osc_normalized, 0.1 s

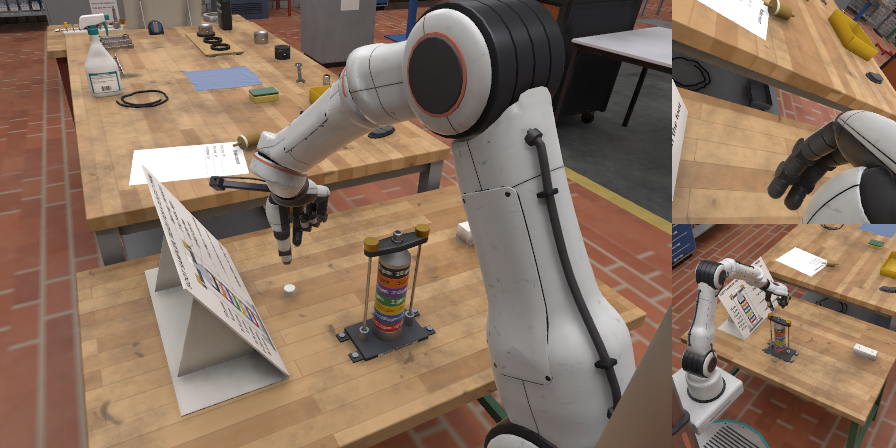R 700 88 132, -1 -1 -100, 91 -42 0, 40, tips 21 35 177, 34 97 178, 9 97 178, -14 57 94, -30 55 85. Base. Camera -100 295 725, 78 -30 -55, -34 -94 3

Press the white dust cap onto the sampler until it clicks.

[0.000, 0.003, -0.111, 0.000, -0.002, 0.019, 0.41, 0.000, 0.000, 0.000, 0.000, 0.000, 0.000, 0.000, 0.000, 0.000, 0.000, 0.000, 0.000, 0.000, 0.000, 0.000, 0.000, 0.000, 0.000]
